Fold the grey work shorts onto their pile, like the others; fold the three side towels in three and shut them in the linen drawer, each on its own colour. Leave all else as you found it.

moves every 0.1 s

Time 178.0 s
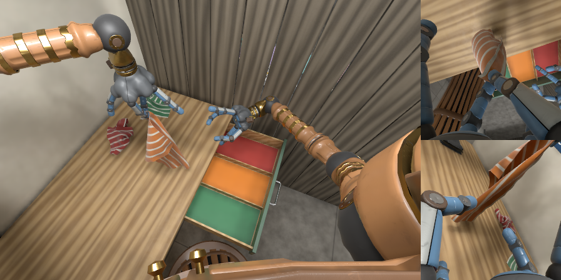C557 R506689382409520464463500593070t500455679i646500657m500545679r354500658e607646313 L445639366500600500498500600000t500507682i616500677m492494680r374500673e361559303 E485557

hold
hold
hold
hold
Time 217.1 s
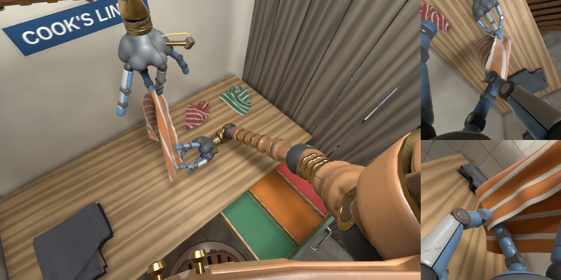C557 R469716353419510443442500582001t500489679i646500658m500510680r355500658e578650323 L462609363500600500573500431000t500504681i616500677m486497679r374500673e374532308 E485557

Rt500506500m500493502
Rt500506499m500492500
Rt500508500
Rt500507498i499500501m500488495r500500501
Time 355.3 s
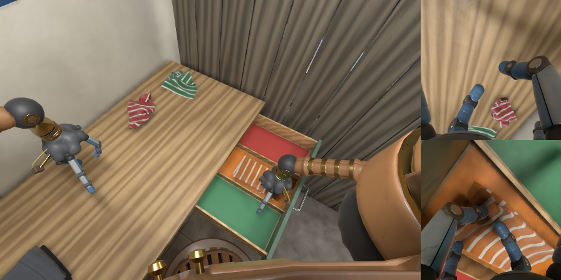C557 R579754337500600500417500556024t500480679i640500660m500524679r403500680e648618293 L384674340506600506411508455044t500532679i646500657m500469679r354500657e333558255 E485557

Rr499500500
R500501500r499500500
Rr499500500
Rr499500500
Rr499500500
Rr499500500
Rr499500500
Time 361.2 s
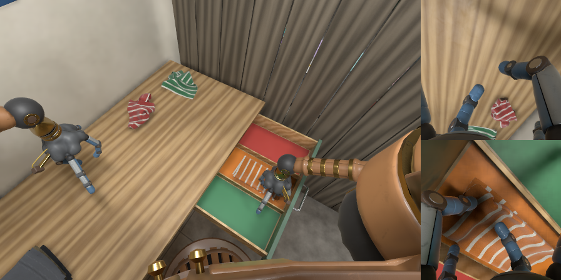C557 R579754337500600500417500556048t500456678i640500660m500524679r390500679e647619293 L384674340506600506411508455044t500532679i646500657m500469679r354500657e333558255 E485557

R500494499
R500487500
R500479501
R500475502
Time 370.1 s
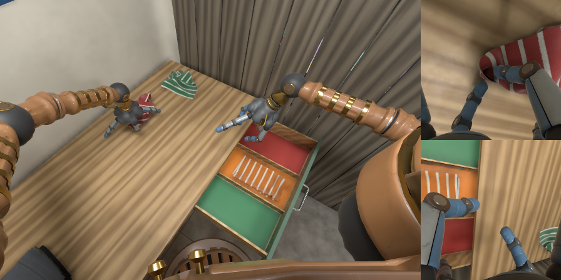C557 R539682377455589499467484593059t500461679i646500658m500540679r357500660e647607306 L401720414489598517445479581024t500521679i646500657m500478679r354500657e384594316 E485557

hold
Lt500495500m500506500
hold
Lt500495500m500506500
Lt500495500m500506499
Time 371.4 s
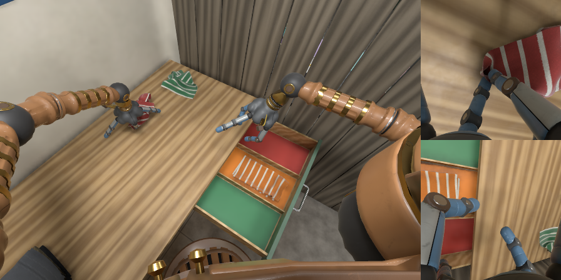C557 R539682377455589499467484593059t500461679i646500658m500540679r357500660e647607306 L401719414489598517445479581000t500508682i646500658m500490684r354500658e384594316 E485557

Lt500487491i493500506m500522489r507500506
L500496498i492500506r508500506
L500492497t500487492i492500506r508500506
L500487496i492500506r508500506
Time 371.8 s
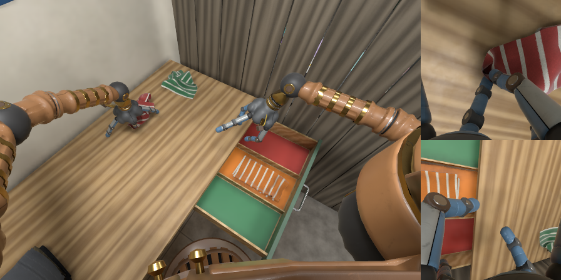C558 R539682377455589499467484593059t500461679i646500658m500540679r357500660e647607306 L401717413489598517446479581000t500509681i636500665m500493683r364500665e383593316 E485557

L501485495i492500505r508500505e497489501
L501483494i492500505r508500505
L501482494i492500505r508500505
L501482494i492500505r508500505
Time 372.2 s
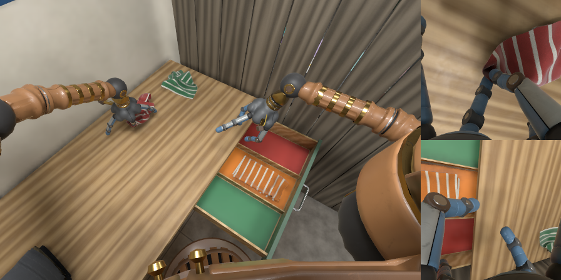C557 R539682377455589499467484593059t500461679i646500658m500540679r357500660e647607306 L402710411488598518446479581000t500509681i626500672m500493682r374500672e379587315 E485557

L501481496500500499500i491500505r509500505
L501484496i492500504r507500504
L500488497i494500503r505500502
L499493498i496500502r504500501
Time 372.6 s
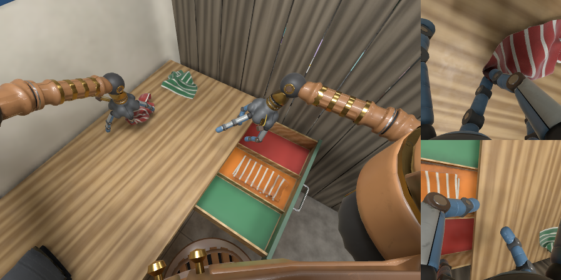C557 R539682377455589499467484593059t500461679i646500658m500540679r357500660e647607306 L402704410489598518445479581000t500509681i617500676m500493682r383500676e376582314 E485557

Lr503500501
hold
hold
L500499498
L500496498
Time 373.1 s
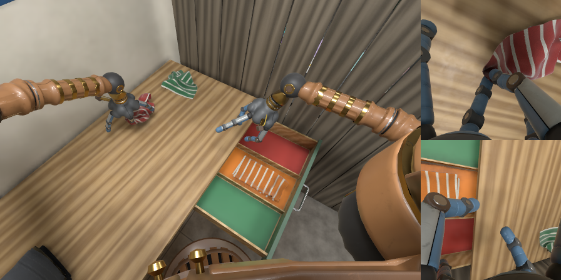C558 R539682377455589499467484593059t500461679i646500658m500540679r357500660e647607306 L402704410489598517445479581000t500509681i616500677m500493682r385500677e375582314 E485557

L501488499500499500500e503493503
L502479499500499499500e500487502
L503469497500498499500e495482499
L504464495500498499500e493480497
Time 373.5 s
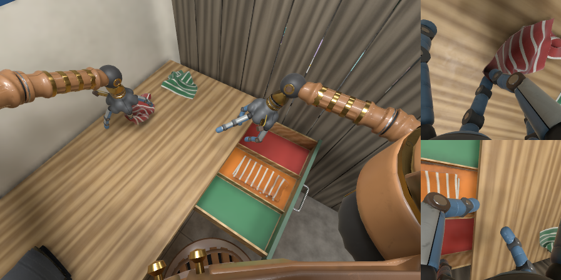C558 R539682377455589499467484593059t500461679i646500658m500540679r357500660e647607306 L404693410490598518443480580000t500509681i616500677m500493682r385500677e373575313 E485557

L505462495500498499500e494478497
L507463496500498498500e496478498
L509465495500498498500
L509463495
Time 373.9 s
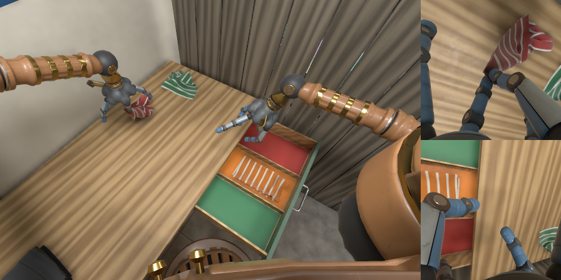C557 R539683377455589499467484593059t500461679i646500658m500540679r357500660e647608306 L407678408491598518441480578000t500509681i616500677m500493682r385500677e370565311 E485557

L509463495500499498500
L509464494500499497500e496483496
L512466491500499496500e496481495
L515467489500500496500e496483495
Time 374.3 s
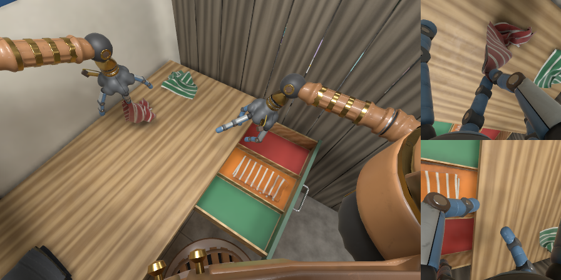C557 R539682377455589499467484593059t500461679i646500658m500540679r357500660e647607306 L413662405495598519439482577000t500509681i616500677m500493682r385500677e367555308 E485557

L516468488500500496500e496485494
L517468488500500495500e496486494
L519469488500501496500
L521469488500501496500
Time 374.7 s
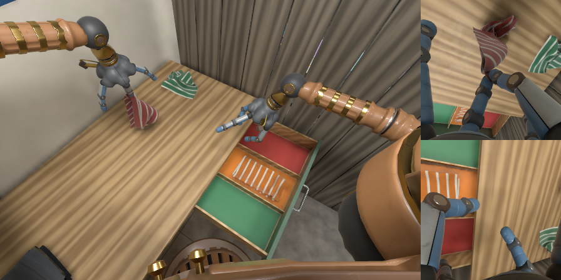C557 R539682377455589499467484593059t500461679i646500658m500540679r357500660e647607306 L422647401501598520439485577000t500509681i616500677m500493682r385500677e364546305 E485557

L520470486500500495500
L520470484500500495500e498487495
L520471483500501496500e499485495
L521472483500501496500e499488496
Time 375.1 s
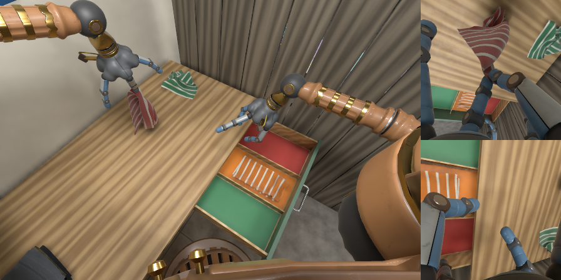C557 R539682377455589499467484593059t500461679i646500658m500540679r357500660e647607306 L431635394507598521438488578000t500509681i616500677m500493682r385500677e363539301 E485557

L522473483499501495500e499490496
L522474483499501495500
L523475482499501496500
L524476481499501496500
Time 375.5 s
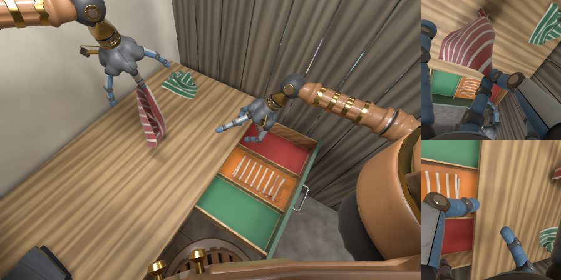C557 R539682377455589499467484593059t500461679i646500658m500540679r357500660e647608306 L442623387513597520438492578000t500509681i616500677m500493682r385500677e362534299 E485557

L524477481500501496500e502491498
L524479480500501496500e503490498
L525481479499501496500e503493500
L524484480499501496500e503496501
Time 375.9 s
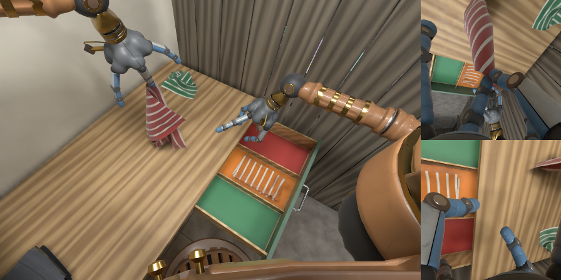C557 R539682377455589499467484593059t500461679i646500658m500540679r357500660e646607307 L454614378519596520439496579000t500509681i616500677m500493682r385500677e362528297 E485557

L518486484500501497500
L511490488
hold
L500499498499500499500
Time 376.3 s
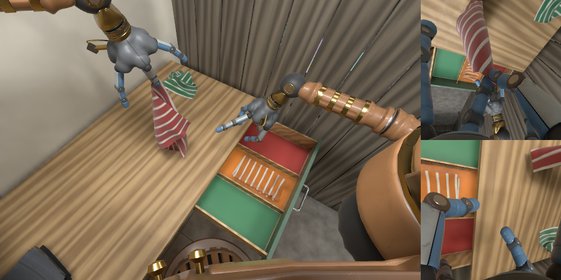C557 R539682377455589499467484593059t500461679i646500658m500540679r357500660e646607307 L458611375521596519439497580000t500509681i616500677m500493682r385500677e363526297 E485557

hold
hold
L500499498
hold
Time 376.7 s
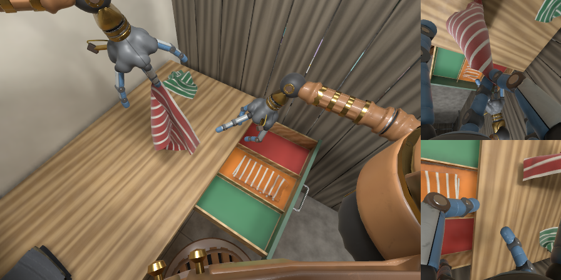C557 R539682377455589499467484593059t500461679i646500658m500540679r357500660e647607307 L458611375521596519439498579000t500509681i616500677m500493682r385500677e363527297 E485557

L499499498
hold
B500500507
B500500522
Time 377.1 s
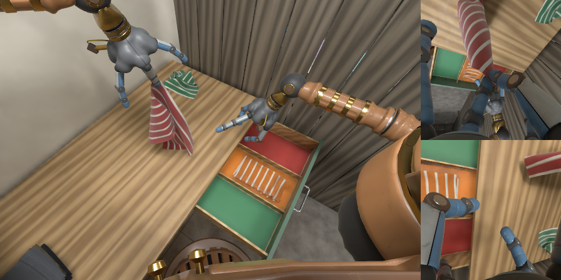C557 R539682377455589499467484593059t500461679i646500658m500540679r357500660e647607305 L458611375521596519439498580000t500509681i616500677m500493682r385500677e363527298 E485557

B500500539
B500500552
B500500560
B500500563
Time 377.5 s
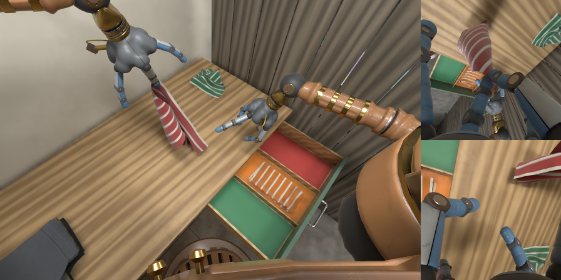C557 R538682377455589499467484593059t500461679i646500658m500540679r357500660e649607303 L458611374521596519439498579000t500509681i616500677m500493682r385500677e365527300 E485557

B500500559
B500500551
B500500538
B500500521
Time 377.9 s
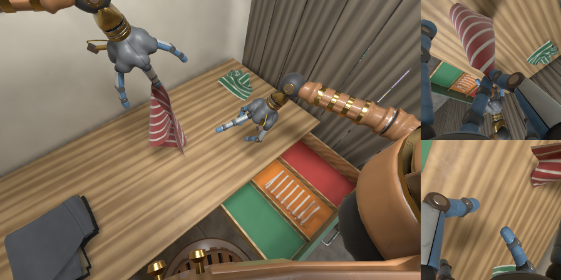C557 R539682377455589499467484593059t500461679i646500658m500540679r357500660e648607306 L459611375521596519439498580000t500509681i616500677m500493682r385500677e364527298 E485557

hold
hold
hold
hold
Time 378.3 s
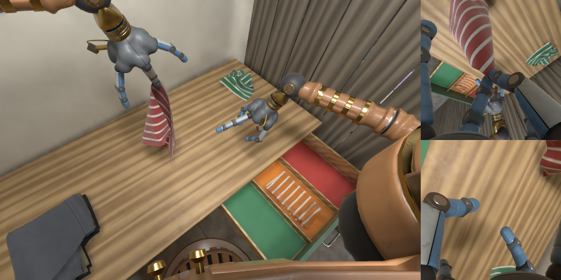C557 R539682377455589499467484593059t500461679i646500658m500540679r357500660e646607307 L458611375521596519439498580000t500509681i616500677m500493682r385500677e363527297 E485557

hold
hold
hold
hold
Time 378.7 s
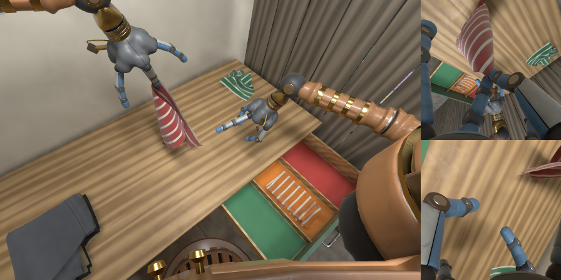C557 R539682377455589499467484593059t500461679i646500658m500540679r357500660e647607307 L458611375521596519439498580000t500509681i616500677m500493682r385500677e363527297 E485557

hold
hold
hold
R498498498499501503500 L500495497e499506502
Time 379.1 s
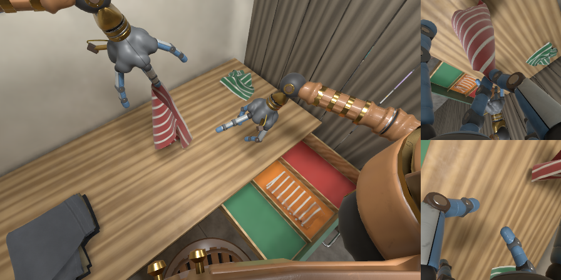C557 R539682377454589499468484593059t500461679i646500658m500540679r357500660e646607307 L458611375521596519439498580000t500509681i616500677m500493682r385500677e363527297 E485557

R496496497498501506500 L500491496e497510502
R495495497497502509500 L500486495500500499500e495512501
R493494496496503512500 L500483495e496507499
R492493495495503514500 L499483495501500499500e498500497
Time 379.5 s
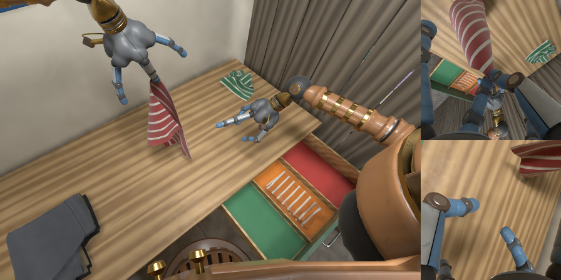C557 R536680376441581496474485595059t500461679i646500658m500540679r357500660e647613301 L459604373522596519439498580000t500509681i616500677m500493682r385500677e361529296 E485557

R493493496495502514500 L499483494e499496496
R493493497496502514500 L499482494500500499500e499495497
R492494496496503514500 L499481495e499496497
R492494496496503513500 L498482496500500499500e499496497
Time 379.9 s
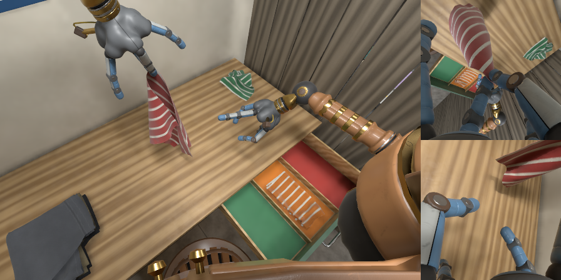C557 R532676375425566494480487597059t500461679i646500658m500540679r357500660e644622294 L459596372523595520439498579000t500509681i616500677m500493682r385500677e360526294 E485557

R491495495495503513500 L499483496500500498500e499496497
R491494495495503514500 L500482495e499497498
R490493495496502514500 L499483494e498506500
R491493496496502513500 L499482495501501499500e496514502
